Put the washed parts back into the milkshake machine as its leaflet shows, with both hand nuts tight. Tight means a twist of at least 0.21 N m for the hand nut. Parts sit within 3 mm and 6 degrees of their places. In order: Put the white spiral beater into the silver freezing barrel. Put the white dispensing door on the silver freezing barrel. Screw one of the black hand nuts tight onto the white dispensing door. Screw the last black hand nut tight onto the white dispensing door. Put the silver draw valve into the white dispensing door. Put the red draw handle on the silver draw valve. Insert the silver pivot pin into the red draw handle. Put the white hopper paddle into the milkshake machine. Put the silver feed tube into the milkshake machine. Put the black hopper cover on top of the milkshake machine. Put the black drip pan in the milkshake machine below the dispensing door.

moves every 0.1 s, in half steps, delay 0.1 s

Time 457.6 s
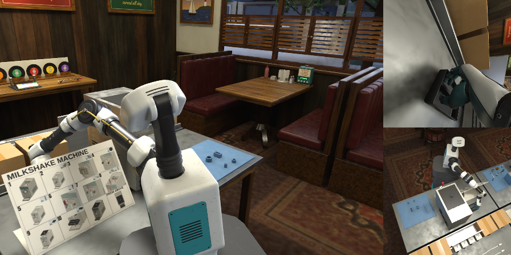C521 R358685525536586535427503569034t515522625i524571625m506571625r490540566l479539559e416585497

hold
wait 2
Rt500506500i500495500m500495500
hold
Rt500506500i500495500m500495500
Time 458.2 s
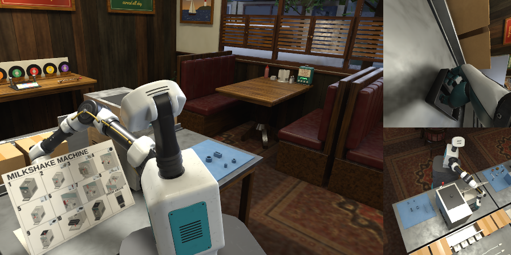C521 R358685526536586535427503569026t515527625i524568626m506568625r490540566l479539559e416585497

Rt500505500i500495500m500495500
Rt500505500i500495500m500495500
Rt500505500i500494500m500495500
Rt500505500i500494500m500495500
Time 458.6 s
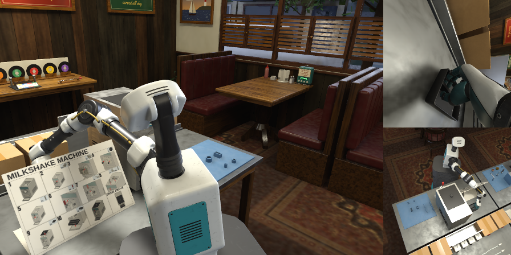C521 R358685526536586535427503569014t515533625i524562626m506562625r490540566l479539559e416585497

Rt500505500i500494500m500495500
Rt500505500i500494500m500495500
Rt500505500i500494500m500495500
Rt500502499i500498499m500499499
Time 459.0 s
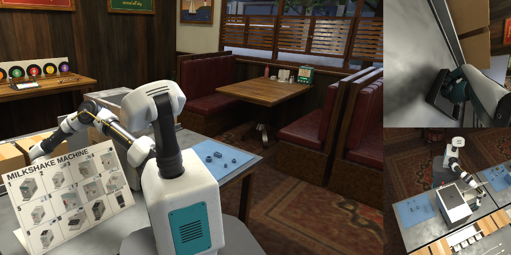C521 R358685525536586535427503569005t515536625i524556626m506557626r490540566l479539559e416585497

Rt501515494i498493496m500494496r500500498l500500499
Rt503528487i497487494m499489493r500500497l501500497
Rt505535482i496483492m499485491r500500497
Rm499485492r500500497l501501497
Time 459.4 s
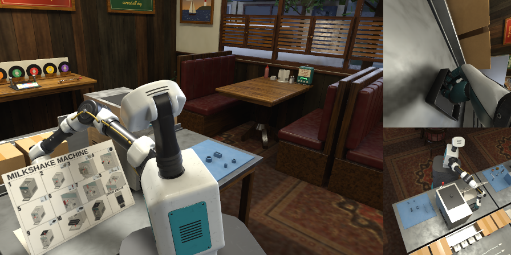C521 R358685526536586535427503569002t515538624i525555625m507556625r490540563l479539557e416585497

Rt504533483i495483492r500500497
Rr500500497l500500498
Rr500500497l500500498
hold
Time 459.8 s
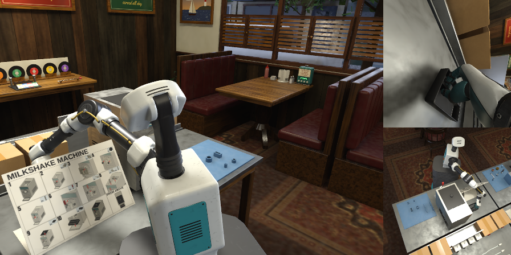C521 R358685525536586535427503569002t516539624i522556625m509555624r490540560l479540554e416585497

R503494499i498482492m496485492r500501497l500501498
R501484503
R498474506
R499464509r499501499l500501499
R500460507
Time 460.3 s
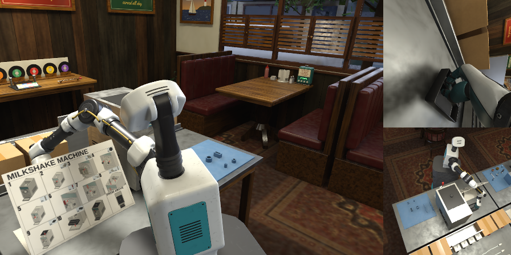C521 R358682526536587535427503569002t516538624i521555625m509555624r490541557l479541552e417584499

R498458506
R498462503r500501499
R499474502
hold
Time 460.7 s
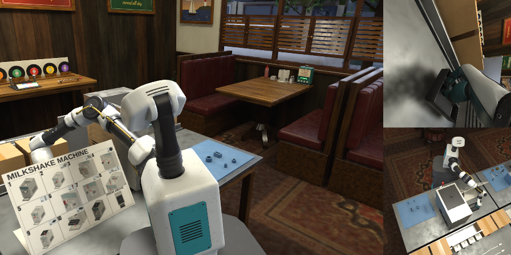C521 R357676528536587535427503569002t516538624i521555625m509555624r490542556l478542551e420582501

R503494499
hold
hold
R496470507506506499500
R487442513511510498500
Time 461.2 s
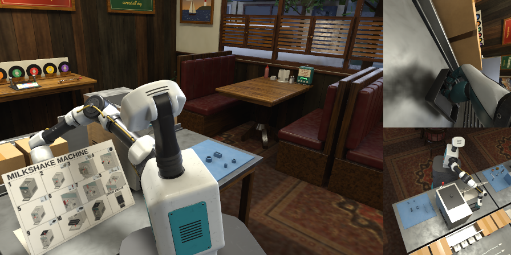C521 R357674528537586535428503569002t516538624i521555625m509555624r490542556l478542551e420581501

R481414511517514499500
R481402504517516499500t502533483m496484491r500501499
R482396495516516501500
R487396487512514500500
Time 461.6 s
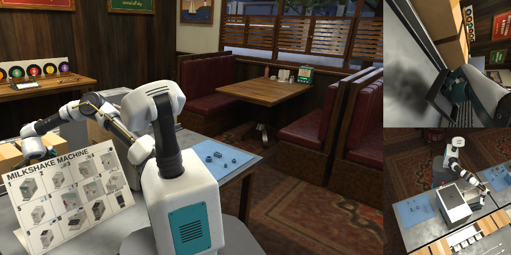C521 R352657530541582540436495576001t516539624i520556625m508555624r490543556l478542551e418576494

R494398477509514501500
R498394470505514503500
R506398466501512503500
R514398464497510505500
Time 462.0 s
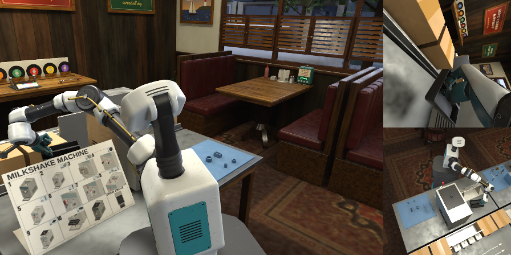C521 R351637525543581539443491581001t516539624i520556625m507555624r490543556l478542551e419568489

R522398462494510506500
R529396459491510506500
R538400456488508504500
R545406453485506505500
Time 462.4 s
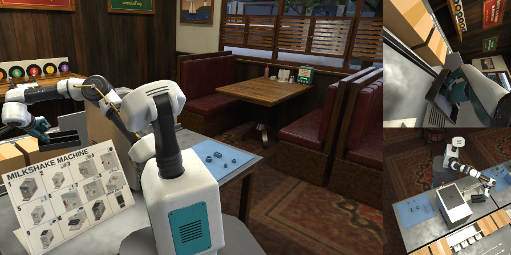C521 R356618517542585532448494585001t516539624i520556625m507555624r490543556l478542551e427558489

R554418450482504502500t501533483m498485492
R559430446480504501500
R567448441477504499500m500487493
R572460437476504496500i500481491m505493497
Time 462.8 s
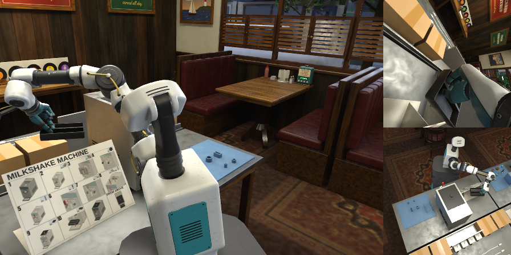C521 R367605507541589519450504587001t514539624i519556625m501554624r490543556l478542551e438551491

R576472435476504489500
R573480435477506485500i501480491m501488494
R564492442479508481500t502532484i502478490m500485492
R552500453481508481500i501480491m499484491
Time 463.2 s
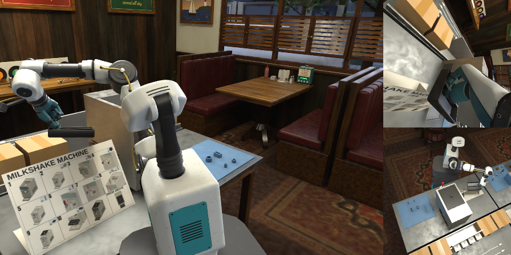C521 R382601494548588504454521586001t513539624i522555625m507557626r490543556l478542551e446548494

R533502471490506486500i499486494m498482489
Rt505532483i499490495m496479487
Rm499482490
Rt507532484i498492497m501483491
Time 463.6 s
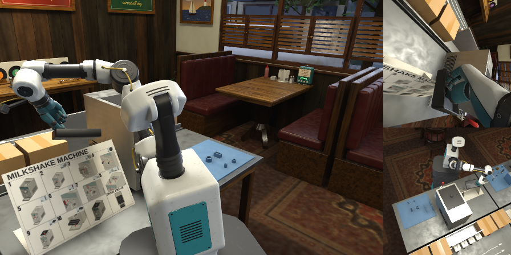C521 R386602491553585499458527587001t510539623i525553624m506557626r490543556l478542551e446549494

Rt507532484m499482490
Ri497492497m496477486 B498500501
B494501502
Rt508531484 B487502504
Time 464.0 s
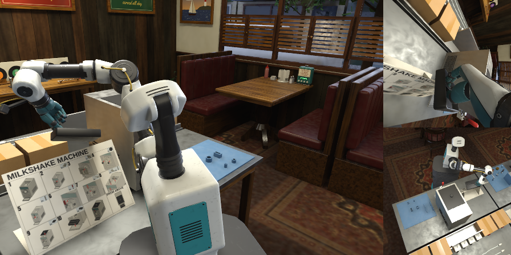C521 R386602491554584499458527586001t511540623i525554625m506558626r490543556l478542551e447549494

R508494498500500500500t509531484i497489495m499480489 B479504506
Ri497488495m500482490 B471505509
B463506511
B457507513
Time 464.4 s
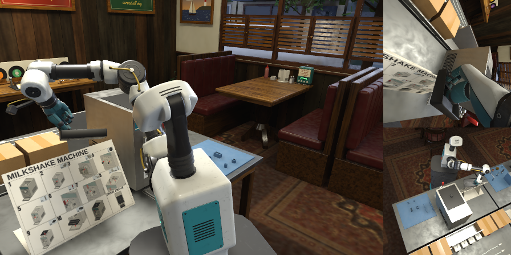C521 R396602489554584501456528585001t512540623i524555625m504557626r490543556l478542551e457549495

B451508514
B446509516
Rt509531484i497486494 B441509518
B436510519
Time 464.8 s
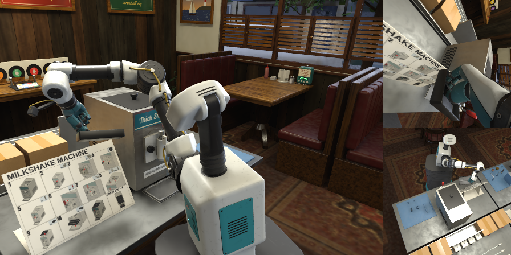C521 R414602488554584503452528583001t512540623i525555625m504557626r490543556l478542551e475549496

B433510519
Rt509531484i496488495 B430511521
B428511522
B426512522
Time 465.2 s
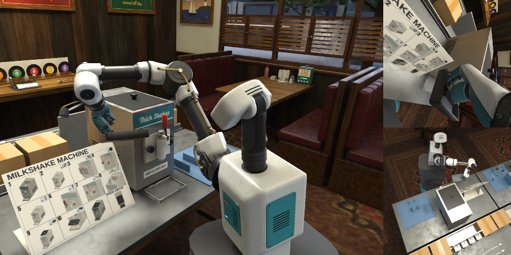C521 R438602488553584506447528580002t513540624i525556626m504557625r490543556l478542551e498549499

Ri496486494 B425512522
B425512522
B425511522
R503496500 B428511521
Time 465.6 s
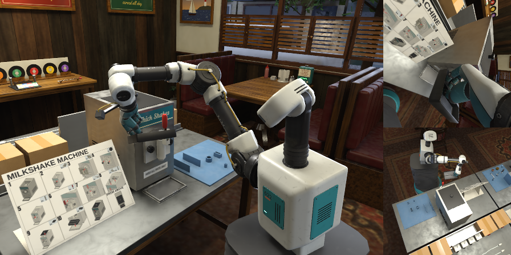C521 R465602488553584510442527577002t514539624i525556626m504557625r490543556l478542551e523549503

B431511521
Ri495485493 B434510520
B437509519
B442509517
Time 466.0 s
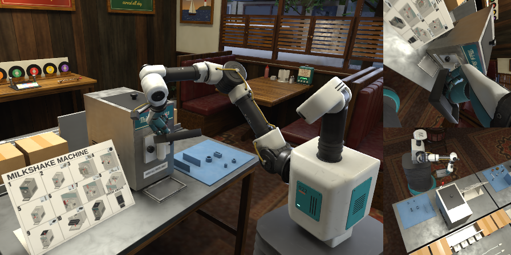C521 R488602491552584513438527573002t514540624i524556626m504556625r490543556l478542551e545549509

Ri497482493m501484491 B447509516
B453508514
B459507512
Ri494485493m503486492 B466506510
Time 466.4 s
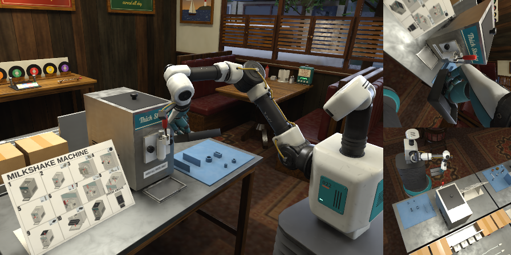C521 R505601494551585515435527571002t516539624i528555626m502556625r490543556l478542551e561549514

B472504509
B480503506
Rt505531484i493484493m500483490 B487502504
hold
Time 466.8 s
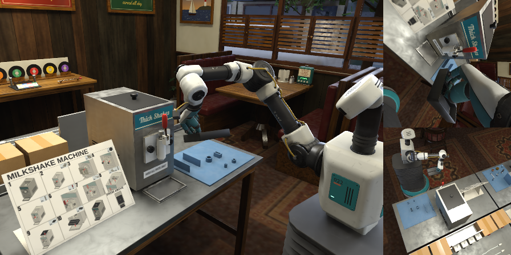C521 R512602495551585516433527569002t517539624i527556626m506556625r490543556l478542551e568549516

hold
Ri495482492m498483490
hold
hold
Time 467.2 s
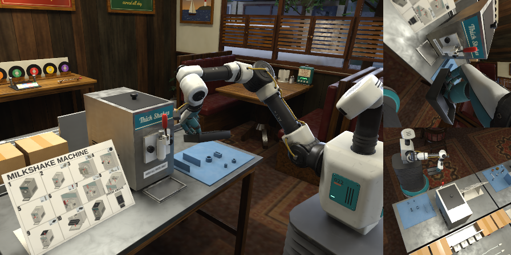C521 R512602495551584516433528569001t519539624i528555625m507556625r490543556l478542551e568549516

Rt502532484i492485493
hold
hold
Ri495482492
